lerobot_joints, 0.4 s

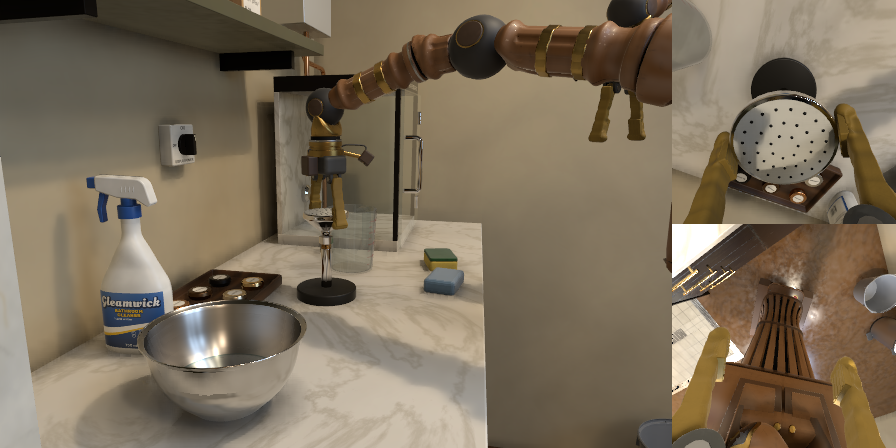R joints 135 6 75 111 130 69 -89, 297 38 320, 0 0 -100, 0 -100 0, 100. L joints 106 15 -26 39 23 -68 58, 598 469 160, 0 0 -100, -100 2 0, 94. Torso joints 531. Camera -249 924 349, 85 -48 -21, -49 -87 0
{"right_j1.pos": 134.9, "right_j2.pos": 6.1, "right_j3.pos": 74.9, "right_j4.pos": 111.3, "right_j5.pos": 130.1, "right_j6.pos": 69.2, "right_j7.pos": -88.7, "right_grip.pos": 100, "left_j1.pos": 106.3, "left_j2.pos": 15.3, "left_j3.pos": -25.8, "left_j4.pos": 39.4, "left_j5.pos": 22.8, "left_j6.pos": -68.4, "left_j7.pos": 58.4, "left_grip.pos": 94, "t1.pos": 531.5}

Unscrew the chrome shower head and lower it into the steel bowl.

{"right_j1.pos": 134.9, "right_j2.pos": 5.8, "right_j3.pos": 75.0, "right_j4.pos": 111.1, "right_j5.pos": 130.2, "right_j6.pos": 69.3, "right_j7.pos": -88.5, "right_grip.pos": 100, "left_j1.pos": 105.2, "left_j2.pos": 13.5, "left_j3.pos": -32.3, "left_j4.pos": 40.2, "left_j5.pos": 30.4, "left_j6.pos": -69.2, "left_j7.pos": 115.4, "left_grip.pos": 80, "t1.pos": 531.1}
